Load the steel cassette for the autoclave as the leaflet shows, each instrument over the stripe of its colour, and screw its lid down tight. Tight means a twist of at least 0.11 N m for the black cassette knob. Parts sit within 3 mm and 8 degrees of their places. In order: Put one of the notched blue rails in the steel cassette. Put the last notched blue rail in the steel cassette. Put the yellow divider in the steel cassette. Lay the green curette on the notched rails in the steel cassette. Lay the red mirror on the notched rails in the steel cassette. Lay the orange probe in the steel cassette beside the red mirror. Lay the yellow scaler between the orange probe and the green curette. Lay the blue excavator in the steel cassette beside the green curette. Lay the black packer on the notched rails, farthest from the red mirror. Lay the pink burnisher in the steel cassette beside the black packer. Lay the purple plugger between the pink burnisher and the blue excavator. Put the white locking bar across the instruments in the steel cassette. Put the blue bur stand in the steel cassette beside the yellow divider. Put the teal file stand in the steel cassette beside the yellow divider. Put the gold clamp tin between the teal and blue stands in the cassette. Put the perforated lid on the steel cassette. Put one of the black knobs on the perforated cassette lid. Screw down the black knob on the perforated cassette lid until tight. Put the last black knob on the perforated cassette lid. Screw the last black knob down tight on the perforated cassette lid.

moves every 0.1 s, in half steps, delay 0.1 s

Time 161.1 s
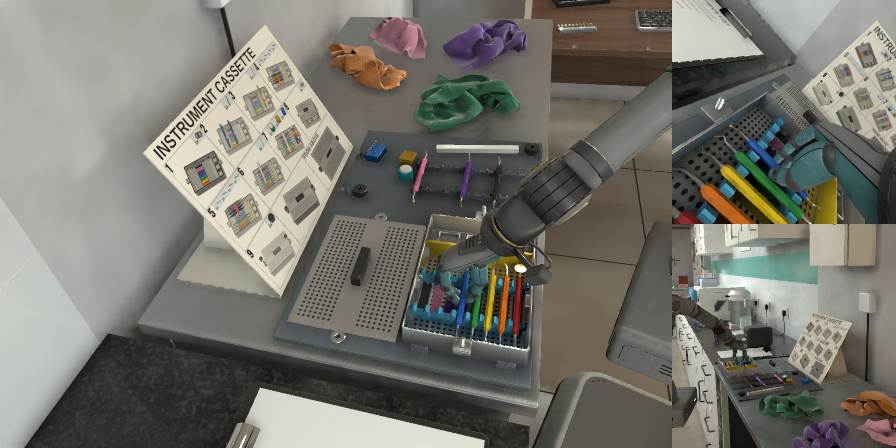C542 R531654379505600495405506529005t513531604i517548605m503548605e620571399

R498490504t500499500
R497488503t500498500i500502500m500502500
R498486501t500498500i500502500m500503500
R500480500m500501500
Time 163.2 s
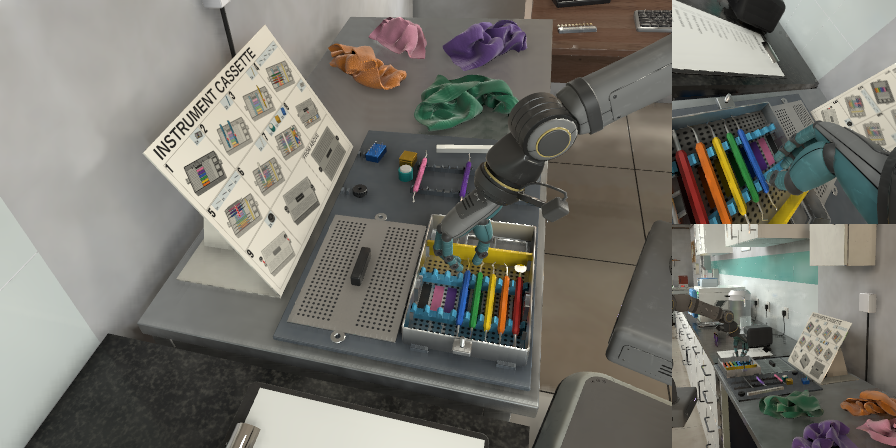C542 R533641386513599499401513490014t513526605i517553606m503552605e627570398

R517496538502452493500
R518496540502452493500
R518496540504454492500
R518496540504454492500
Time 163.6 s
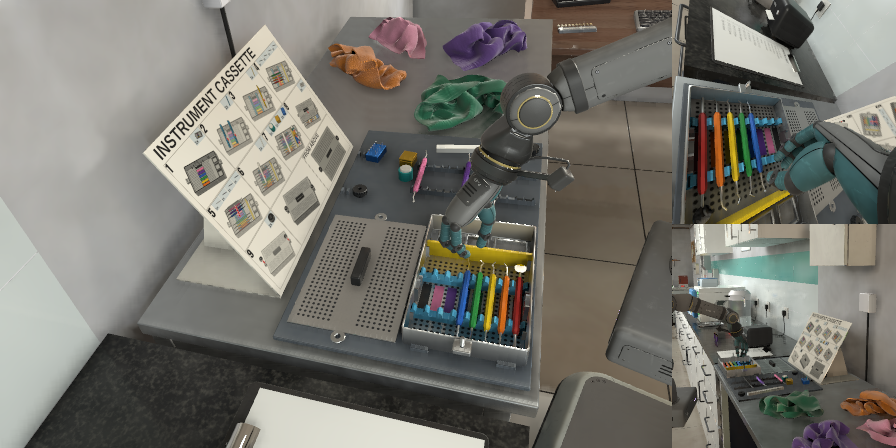C542 R535640392517599505409517463014t513526605i517553606m503552605e627570399

R518498540505454493500
R518498540505454493500
R518498540506454495500
R518500540506454495500
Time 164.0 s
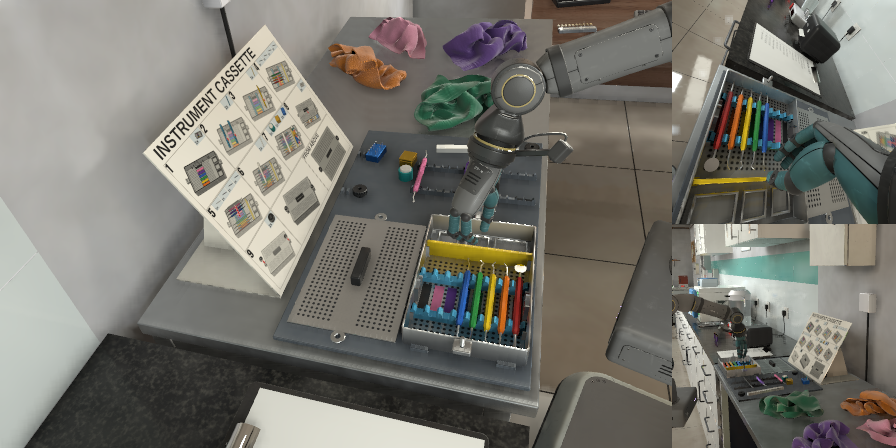C542 R538640398518598512423522441014t513526605i517553606m503552605e625570402

R518500540506452495500
R518500540506454495500
R517498541506454495500
R517498541507454496500
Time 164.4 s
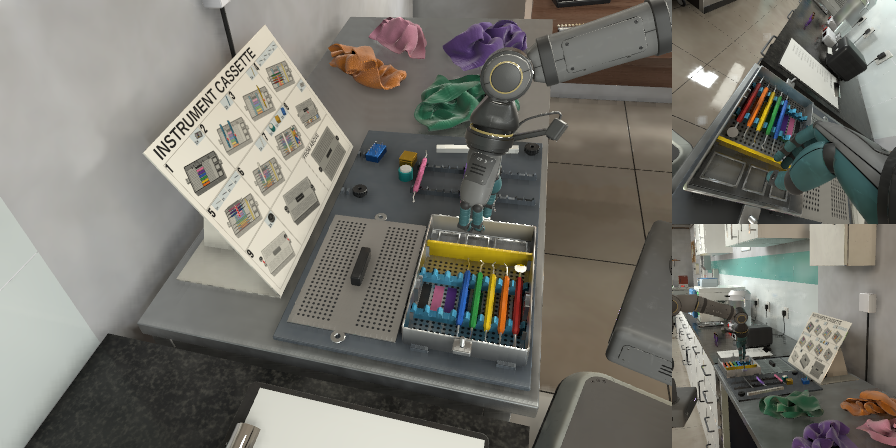C542 R541640405517596520442526423014t513526605i517553606m503552605e623571405

R518498540507454496500
R518500540507454496500
R518500537506454495500
R518500537506454495500
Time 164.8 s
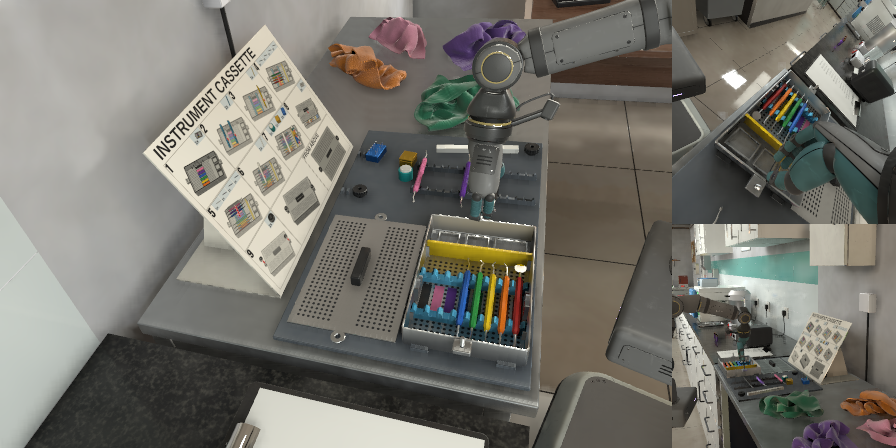C542 R544640412512595528466531411014t513526605i517553606m503552605e621571407

R520500536507454496500
R520500538507454499500
R520500538507454499500
R520502538507454502500
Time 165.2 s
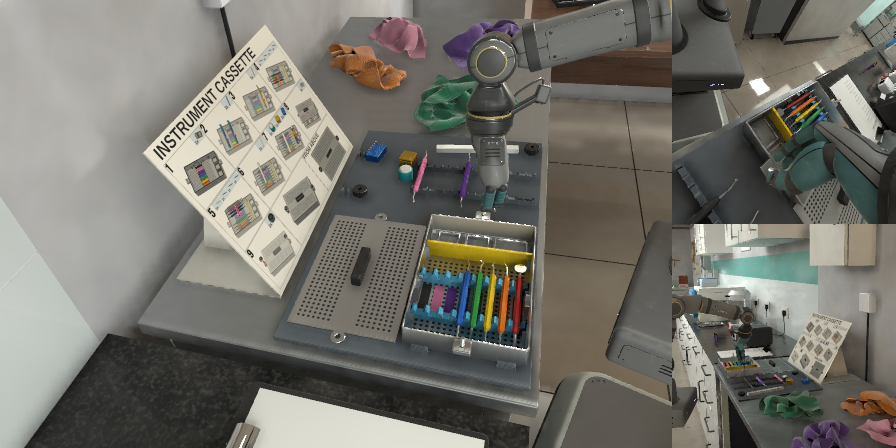C542 R547640418505594534492535407014t513526605i517553606m503552605e620572409

R518502537507454502500
R520502538507454502500
R520500538507454502500
R521500540508454501500
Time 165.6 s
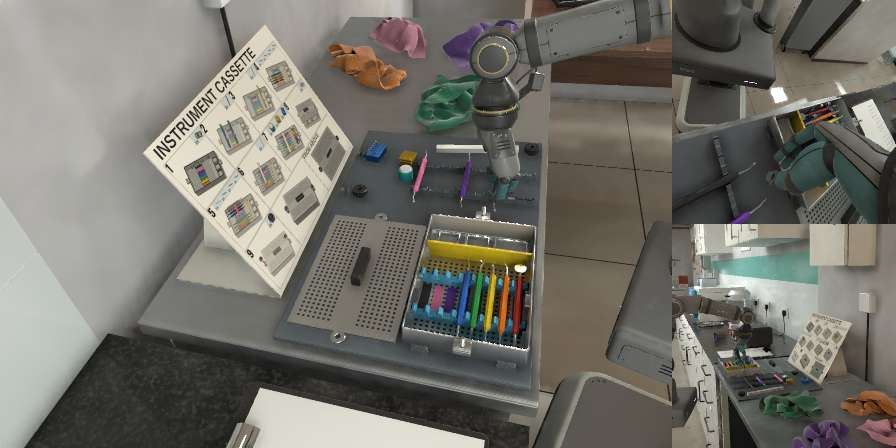C542 R550640424494592538517538409014t513526605i517553606m503552605e621572410

R521500540508454501500
R519500541507454502500
R519500541506454500500
R519502541506454500500
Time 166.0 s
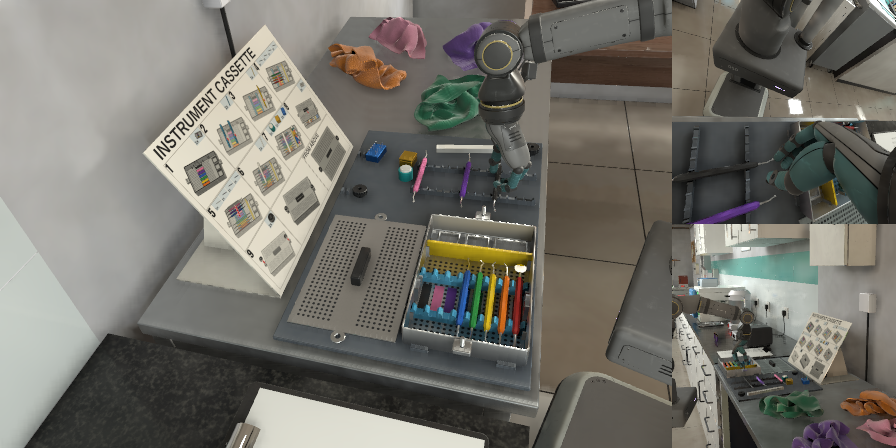C542 R553640431482590539540543419014t513526605i517553606m503552605e622572409

R521506540506454500500
R521508540503454500500
R519510541500454500500
R518512540500454500500
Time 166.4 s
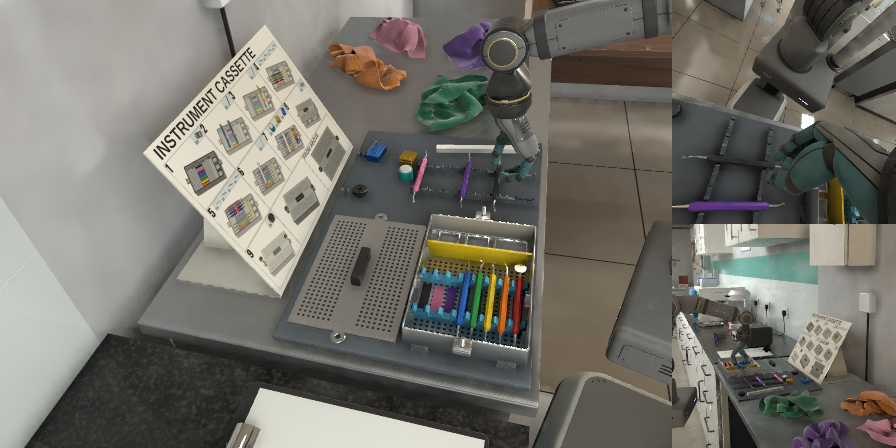C542 R557641437471589535560545434014t513526605i517553606m503552605e624571409

R516512534500460500500
R512512527502466499500e507502518
R511514522500472497500e516508544
R509514523500472500500e530514569
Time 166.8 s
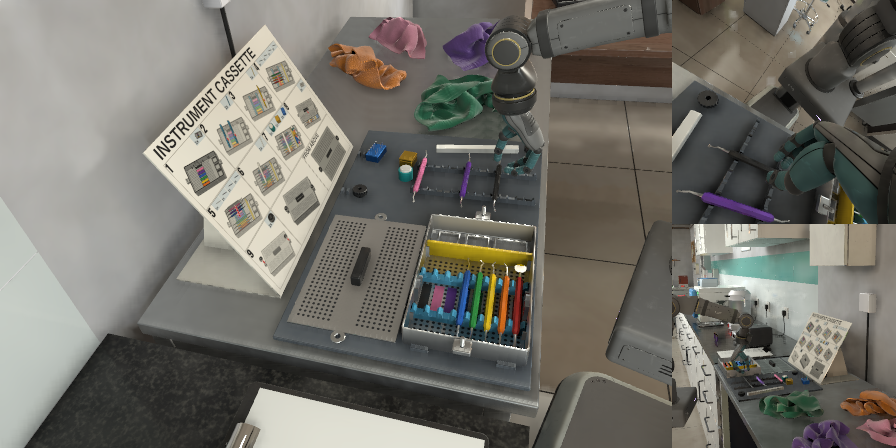C542 R559643443464589527575545451014t513526605i517553606m503552605e624571410

R512522527498466501500e539522585
R511526525500464503500e540530590
R508528522500466503500e533532579
R505522515501476502500e524528559
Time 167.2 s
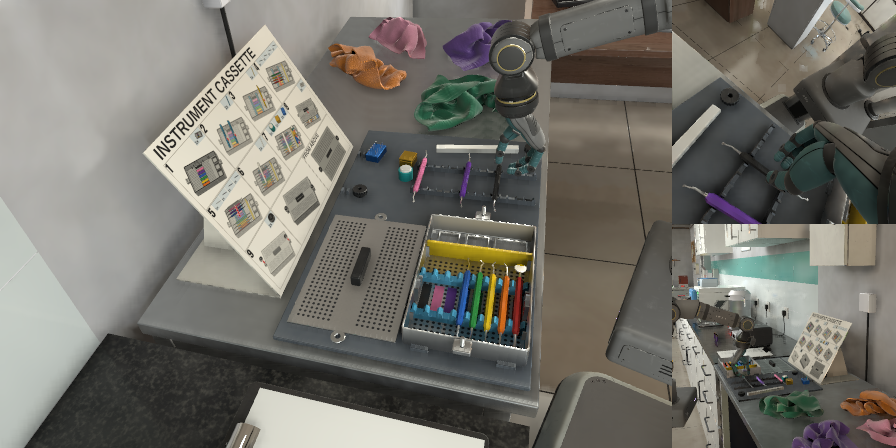C542 R561647446460590519583544465014t513526605i517553606m503552605e630574423

R502514509501486502500
hold
hold
hold
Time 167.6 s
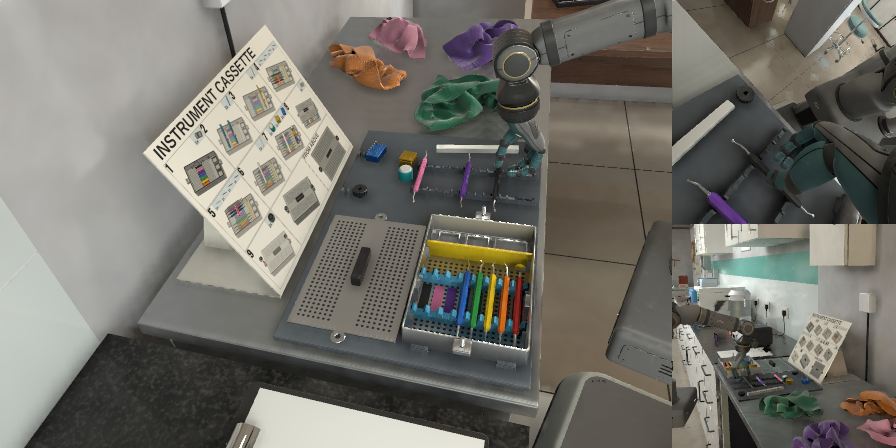C542 R562650448457589515586545475014t513526605i517553606m503552605e633578431

hold
hold
R500500500
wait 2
R499502498
R497506500e499506511
R496510501e498512520
R495512504e499514524
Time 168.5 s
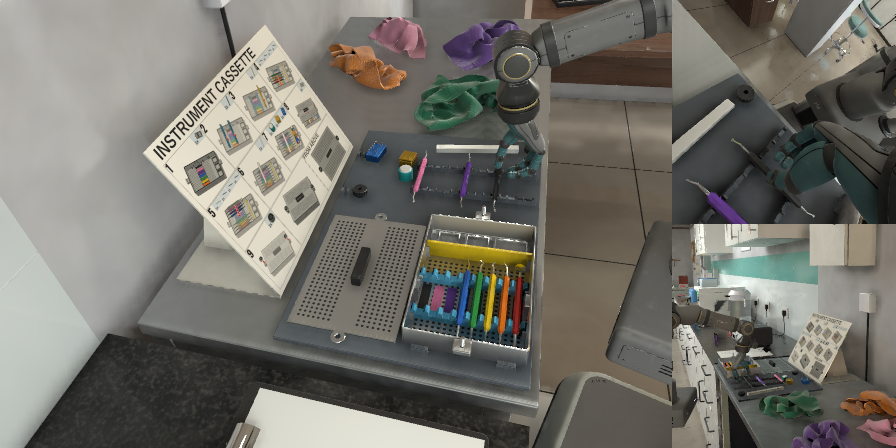C542 R562650448457589515586545475014t513526605i517553606m503552605e633578431

R495512504e498516523
R494510502e498516523
R494510502e497516521
R493510504e497516521
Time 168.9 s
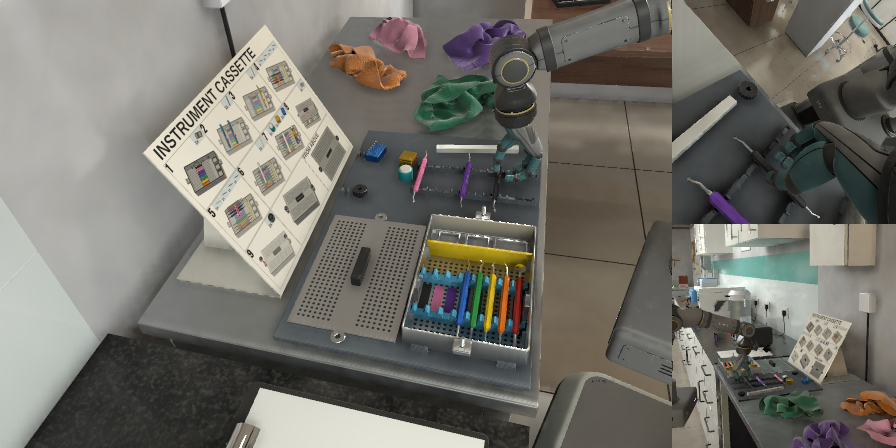C542 R561652448458589515586545475014t513526605i517553606m503552605e633581435

R494510502e497514518
R494510502
R496508501
hold
